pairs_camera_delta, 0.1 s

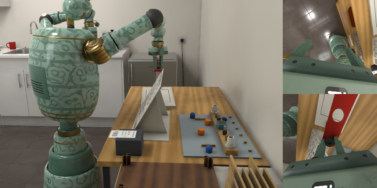R 102 -168 1782, 1 96 29, 87 -15 46, 29. L -349 -339 2006, 2 96 28, 71 19 -68, 110. Base. Camera 609, -2 -96 -28

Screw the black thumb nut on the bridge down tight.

R: position x=+1 y=-1 z=-1 rotation rx=+0.0 ry=+0.1 rz=-0.5 grip=+15 | L: position x=+1 y=+0 z=+0 | base forward=+0 left=+0 turn_left=+0.0
